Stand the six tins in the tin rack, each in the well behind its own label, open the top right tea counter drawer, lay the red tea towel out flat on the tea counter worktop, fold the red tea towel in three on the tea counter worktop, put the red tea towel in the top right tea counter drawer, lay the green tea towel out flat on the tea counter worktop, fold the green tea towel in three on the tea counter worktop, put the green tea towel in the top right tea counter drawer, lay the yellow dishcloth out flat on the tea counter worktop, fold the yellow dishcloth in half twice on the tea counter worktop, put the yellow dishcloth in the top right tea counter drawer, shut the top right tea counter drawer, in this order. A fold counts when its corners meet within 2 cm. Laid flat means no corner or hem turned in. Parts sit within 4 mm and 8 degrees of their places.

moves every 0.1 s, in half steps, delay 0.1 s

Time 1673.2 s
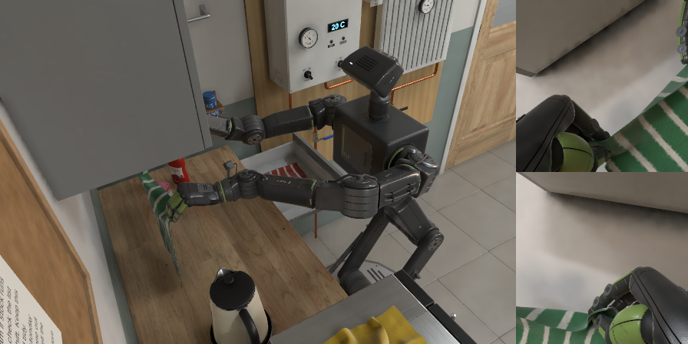C539 R396682484485569429434440455000t517552620i525557626m504550623r487549622l472551609e474704562 L424688446425564482561577520000t513454623i523449626m502452626r487453621l472451609e546669428

R541542521504500493500 L533532516503502492500
R541540521503500495500 L531530515503500492500
R539540520503500495500 L533530516503500492500
R539538517503498495500 L533532516504500490500
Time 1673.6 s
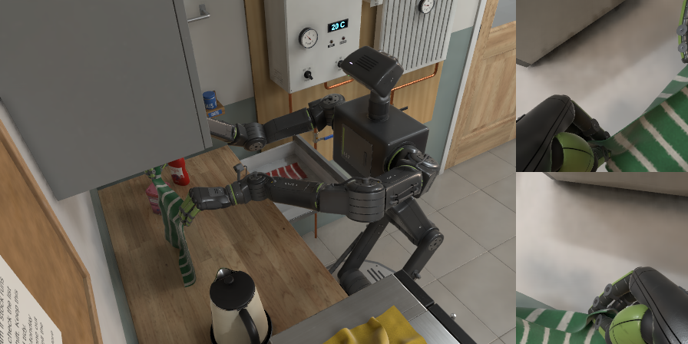C539 R404691488488572431431444453000t517552620i525557626m504550623r487549622l472551609e475716569 L431696450429568484565573521000t513454623i523449626m502452626r487453621l472451609e549670425

R534536517505498496500 L531532515504502490500
R534534517506498494500 L531532515501502491500e508496495
R534534517504498493500 L532532513501502491500
R537536516504498493500 L533530516503500492500
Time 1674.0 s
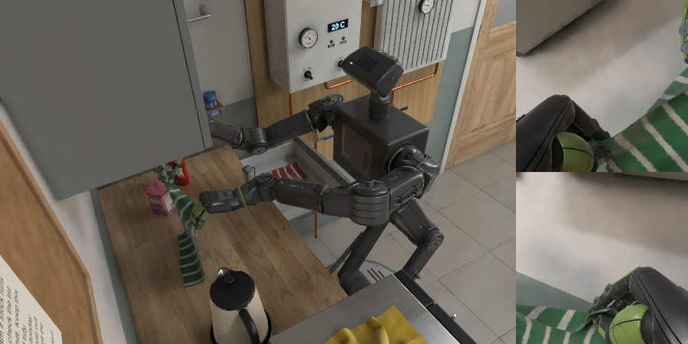C539 R412699491492574434430448451000t517552620i525557626m504550623r487549622l472551609e477724575 L437704453433573486570568522000t513453623i523449626m502452626r487453621l472451609e551670423

R536536518503498495500 L533530516504500490500
R534534517503498495500 L532530517504500490500
R534534517504498493500 L533530516503502492500
R535536515506498494500 L533530516503502492500
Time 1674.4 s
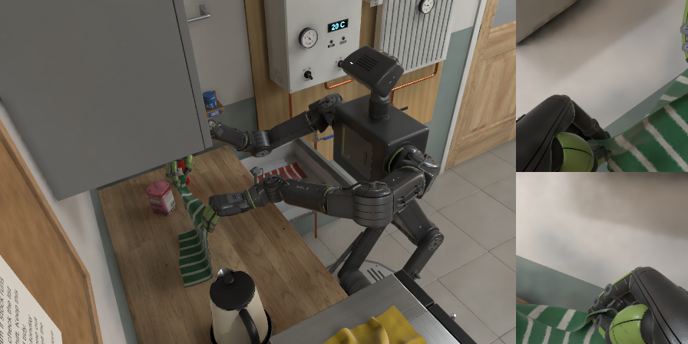C539 R419708495495576436428453449000t517552620i525557626m504551623r487549622l472551609e480731580 L444711456438577488574563523000t513453623i523449626m502452626r487453621l472451609e552671421

R537536516505498496500 L534530514503500492500e502504497
R536534518503498495500 L533532516503500492500e501500498
R536534518504498493500 L533530516503502492500
R534534517504498493500 L533530516504502490500
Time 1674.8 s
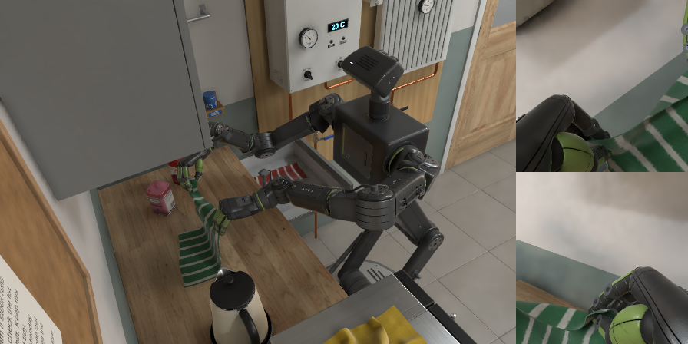C539 R426716499499578438427457447000t517552620i525557626m504551623r487549622l472551609e484737586 L451718460442581490578559523000t513453623i523449626m502452626r487453621l472451609e553672420

R535534515503500495500 L534530514504500490500
R537532516503500495500 L533528516503500492500
R536532518506498494500 L533528516503500492500
R536532518506498494500 L534528517501502491500e500502500
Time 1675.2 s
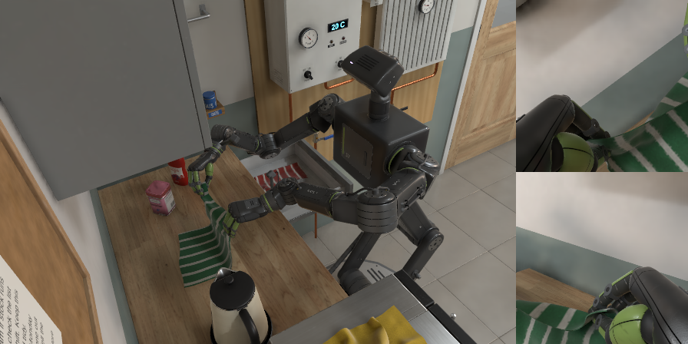C539 R434723503502580440425461446000t518552620i525557626m504551623r487549622l472551609e488742592 L458725463447585492581553524000t513453623i523449626m502452626r487453621l472451609e554674419

R537534516504498493500 L534528517502502489500e499500502
R538532519504498493500 L533528516504500490500e496504502
R538530519506498494500 L533528516504500490500
R537532516507500493500 L534528517503500488500
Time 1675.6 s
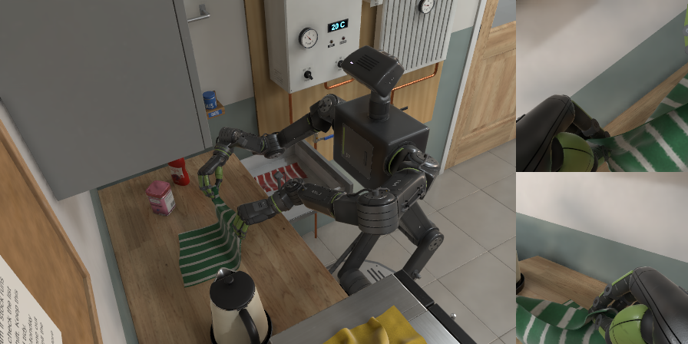C539 R442731507507582443424467444000t518552620i525558626m504551623r487549622l472551609e493746597 L465731466453588494585547525000t513453623i523448626m502452626r487453621l472451609e554674419

R537532516507500493500 L534526517503500488500
R539530517509500494500 L533526518502502489500
R539528517509498494500 L534526517504502490500
R539530517508498491500 L536526518504500490500e496502502
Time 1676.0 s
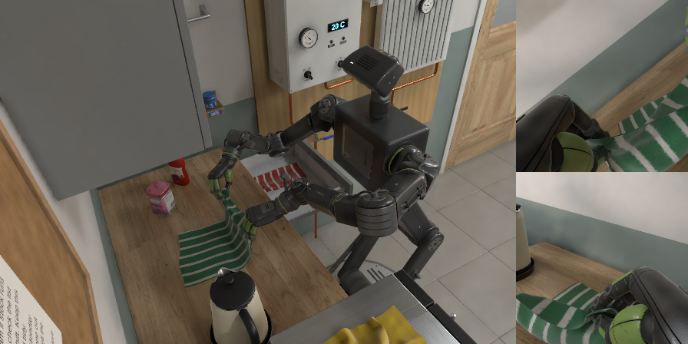C539 R450738510511584448423474442000t518552620i525558626m504551623r487549622l472551609e497749602 L472738470461592496589539525000t513453623i523448626m502452626r487453621l472451609e553676418

R539530517508500491500 L536526518502500489500
R539530520507500493500 L534526517502500489500
R539530520509498494500 L535526515505500489500
R539528517509498494500 L536526518505500489500
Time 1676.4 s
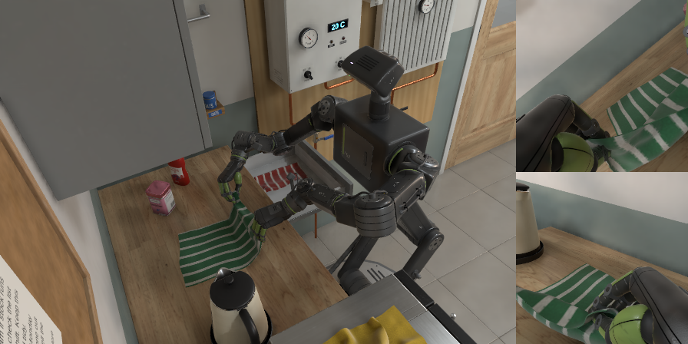C539 R458745515516586452422482441000t518552620i525558626m504551623r487549622l472551609e501751608 L479744474468595498591532526000t514453623i523448626m502452626r487453621l472451609e553677419

R540528515507500493500 L536524518502502489500e493504503
R537526516507500493500 L533522516502502489500e492504505
R526516511 L522514509e496502502
hold
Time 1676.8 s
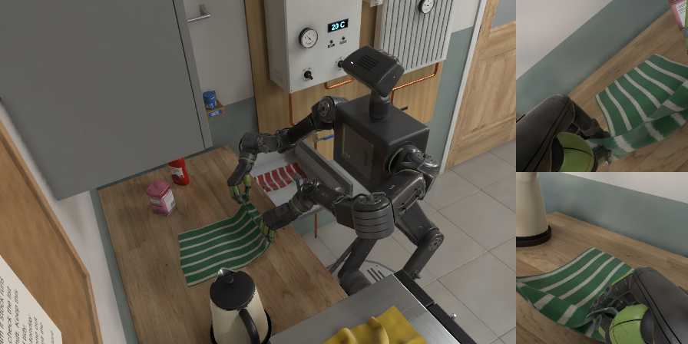C539 R466751518521588457421489440000t518552620i525558626m504551623r487549622l472551609e505752612 L486750477475597500594524526000t514452623i523448626m502452626r487453621l472451609e551678419

R502498501501500498500
hold
hold
R503498499
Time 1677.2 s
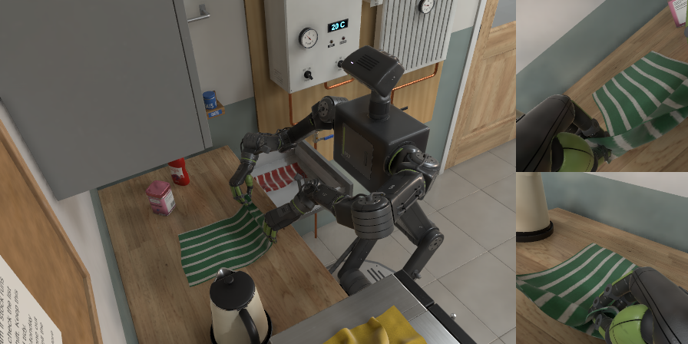C539 R466752519521588457421490439000t518552620i525558626m504551623r487549622l472551609e505752612 L487750477475597500594524526000t514452623i523448626m502452626r487453621l472451609e551678419

R504500500 L504498500
R512506503503500499500 L511506505501500498500
R519512507506500499500 L516512508500500496500
R524514510506498499500 L521516508501500494500
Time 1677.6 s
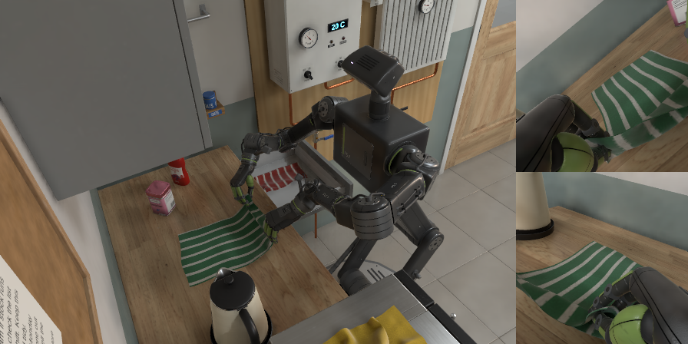C539 R468753520522588459421491439000t518552620i525558626m504551623r487549622l472551609e506752613 L488751478477597501594522526000t514452622i523448626m502452626r487453621l472451609e551679419

R526514511504498498500 L522516509501500494500
R524516510504500498500 L522516509501500494500
R524514510506500499500 L521514511501500494500
R524514510506498499500 L521516511501500494500
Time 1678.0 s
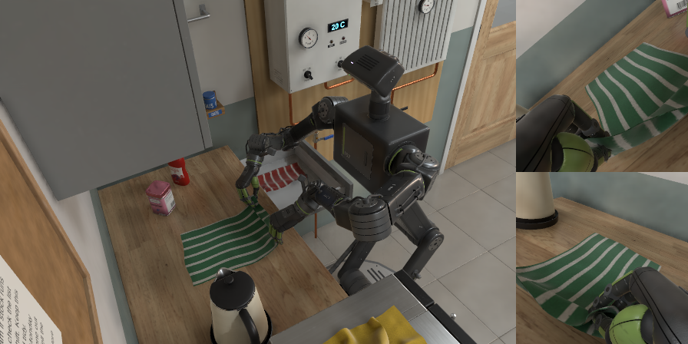C539 R473757522523589462421494439000t518552620i525558626m504551623r487549622l472551609e509752616 L493755480481598502595518526000t514452622i523448626m502452626r487453621l472451609e550681420

R524514510504498498500 L522514509501502494500t506471484
R524514510505500496500 L522514509501502494500e495504504
R524514510507500497500 L522514509e493504503
R527514510 L522514509502500497500e493506507
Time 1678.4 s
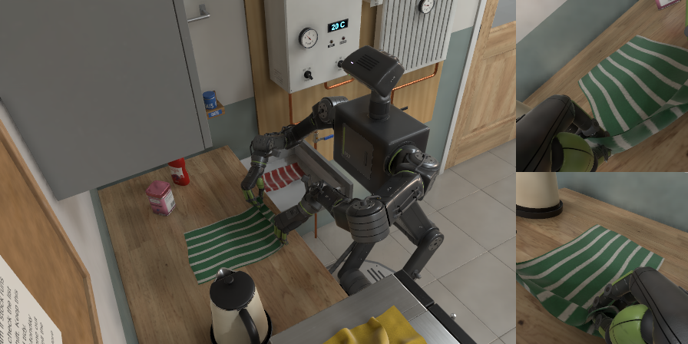C539 R478761525526590465422498438000t518552620i525558626m504551623r487549622l472551609e512752619 L497759483485599503596514525000t514452622i523448626m502452626r487453621l472451609e549683420

R527514510506498499500 L521514511501500494500e493508503
R526514511508500498500 L521514511503500492500e494508501
R524512510510500499500 L521512511501500494500
R525514509510500499500 L522514509501500494500
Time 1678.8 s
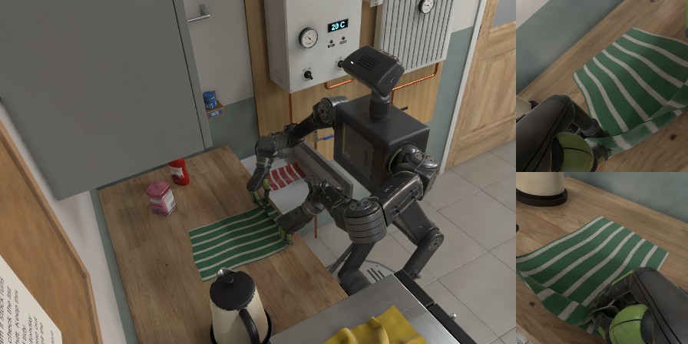C539 R482763527526591469422502438000t518552620i525558626m504551623r487549622l472551609e514752621 L501762485489599505596509525000t514452622i523448626m502452626r487453621l472451609e548684421

R527514510510498499500 L522514509501500494500
R526512511509500501500 L522514509501500494500
R525510509509500501500 L522512509501500494500
R516506505507500500500
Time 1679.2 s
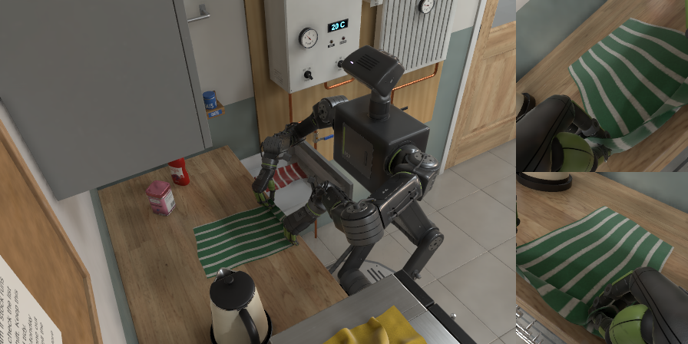C539 R488767530526593476422506438000t518552620i525558626m504551623r487549622l472551609e516752623 L506765487494600506597504525000t514452622i523448626m502452626r487453621l472451609e546687422

R506500501 L506500501
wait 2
R503498499
hold
L502500501
R504498498
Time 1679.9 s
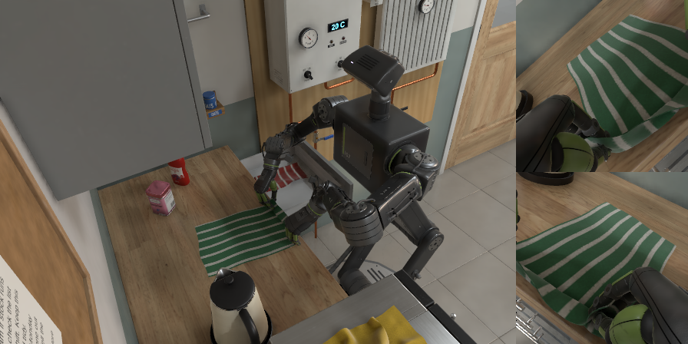C539 R489767530527594478422507438000t518552620i525558626m504551623r487549622l472551609e515752623 L507766487495600506597504525000t514452622i523448626m502452626r487453621l472451609e546687422

hold
R503498499
hold
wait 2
R501498498 L501498498 B499500500
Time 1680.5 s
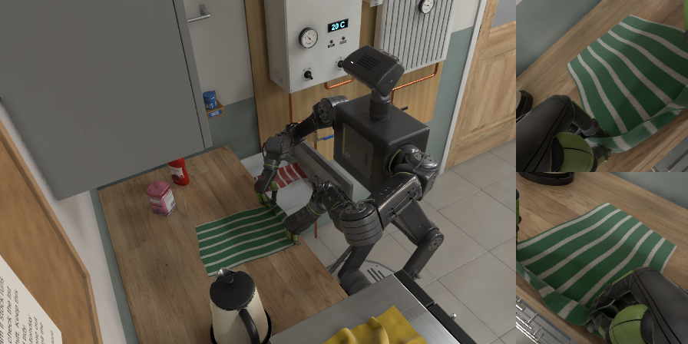C539 R489767530527594478422507438000t518552620i525558626m504551623r487549622l472551609e515752622 L507766488495600506597504525000t514452622i523448626m502452626r487453621l472451609e546687422

R497498498 L498498496 B498500500
R495498497 L494498494 B496500500
R492498495 L492498495 B494500500
R491498492 L490498494 B492500500
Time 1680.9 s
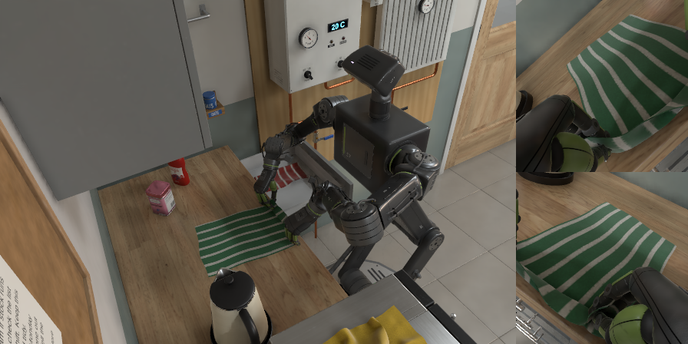C539 R488768530527594478422507438000t518552620i525558626m504551623r487549622l472551609e516752622 L506766487495600506597504525000t514452622i523448626m502452626r487453621l472451609e548687422

R488498493 L488498493e502494501 B491500500
R485498490 L485500490e502494501 B490500500
R481498488 L481500488e503496499 B488500500
R477496488 L478498486e504498498 B487500500
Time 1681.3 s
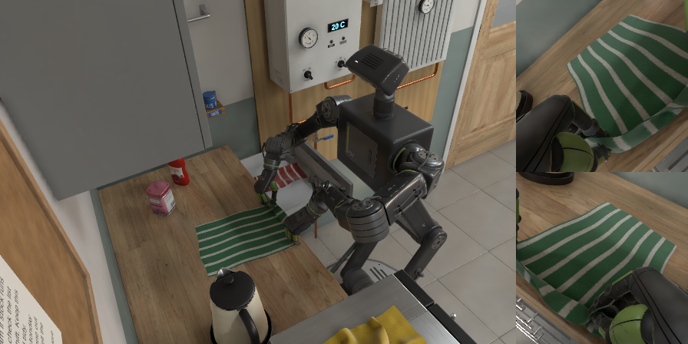C539 R489768530527594478422507438000t518552620i525558626m504551623r487549622l472551609e517753621 L506766488495600506597504525000t514452622i523448626m502452626r487453621l472451609e552686424

R477496488 L478498486e503498499 B486500500
R478498486 L477498488e503496495 B485500500
R476498485 L475498487e502496497 B484500500
R473498486 L473498486e502498497 B484500500
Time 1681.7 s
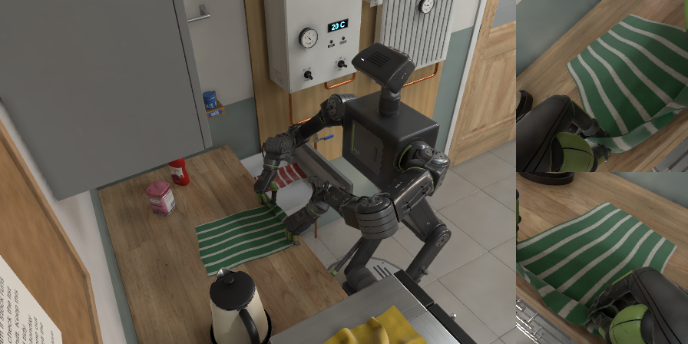C539 R489767530527594478422508438000t518552620i525558626m504551623r487549622l472551609e520752620 L506766488495600506597503525000t514452622i523448626m502452626r487453621l472451609e558685426

R473498486 L475500484e503498499 B484500501
R473496486 L473498486e500498500 B484500501
R473496486 L473498486e499498502 B483500500
R472496485 L472498485e499498502 B483500499
